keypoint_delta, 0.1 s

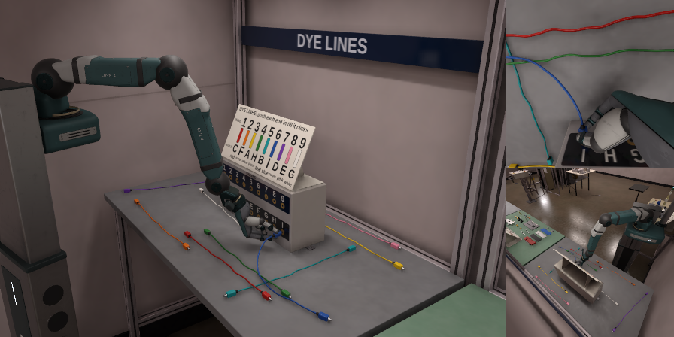R 57 682 1308, 95 24 -19, -20 96 21, 2, tips 18 34 124, 16 57 125, 6 45 62. Base. Camera 737, 0 34 94, 100 1 0

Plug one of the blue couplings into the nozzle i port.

R506499502498502502500494500t500519493i503482492m500500500 B500500500
